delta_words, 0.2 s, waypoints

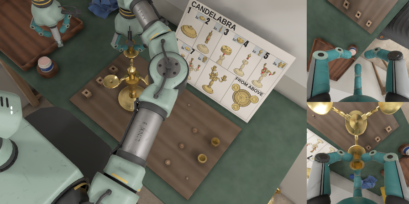R -56 777 626, -3 100 -4, -89 -1 45, 21, tips 0 -22 132, 16 7 132, -15 7 131. L -290 740 630, 0 100 0, 41 0 -91, 35, tips 0 25 132, 22 -12 132, -22 -12 132. Base. Camera 1011, 3 88 47, 100 -3 0

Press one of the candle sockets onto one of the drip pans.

R down 8 near 1 tipaway 0 close 15t500508496i489491492m511494492 L right 0 close 1t500500499i500500499m500500500 B500500500
